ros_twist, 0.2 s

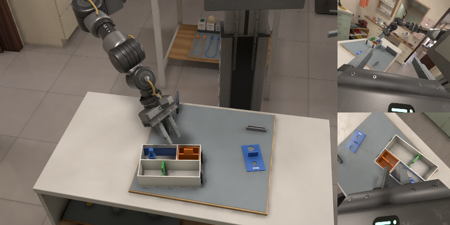R 608 -275 979, 34 41 -84, 78 -63 0, 27. L 391 234 1145, 19 -98 -7, -94 -20 27, 110. Camera 1471 -173 1918, -72 -9 -69, -6 100 -6

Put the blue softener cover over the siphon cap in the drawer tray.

right_twist: {linear: {x: -0.011, y: 0.183, z: -0.016}, angular: {x: 0.00, y: -0.01, z: 0.69}}
right_gripper: {position: 0.027}
left_twist: {linear: {x: 0.000, y: 0.000, z: 0.000}, angular: {x: 0.00, y: 0.00, z: 0.00}}
left_gripper: {position: 0.110}
